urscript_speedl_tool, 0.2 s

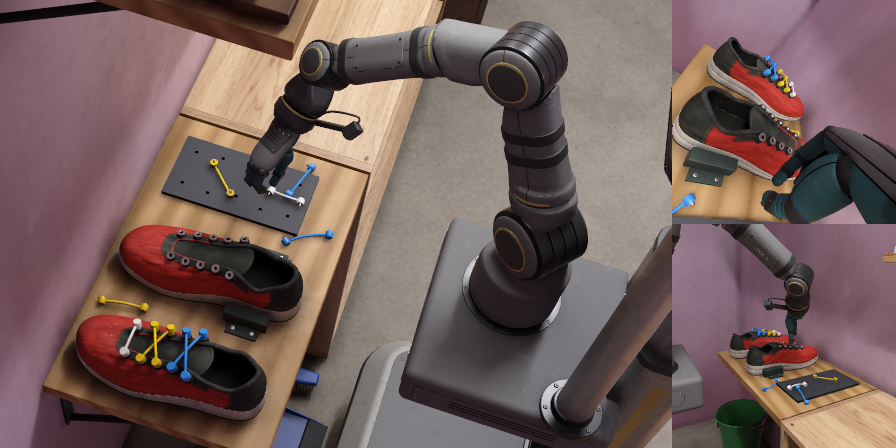R 49 1385 956, 0 100 0, -75 0 -67, 2, tips 14 28 103, 14 49 104, 5 37 62. Base. Camera 1515, 9 84 54, 99 -11 0

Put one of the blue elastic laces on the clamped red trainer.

speedl(in_tool([0.117, -0.086, 0.131, -0.04, -0.02, -1.57]), a=5)
rq_move(246)
set_thumb([-0.002, -0.002, -0.001])
set_index([-0.003, 0.002, -0.002])
set_middle([0.005, 0.000, -0.006])
set_base([0.000, 0.000, 0.00])
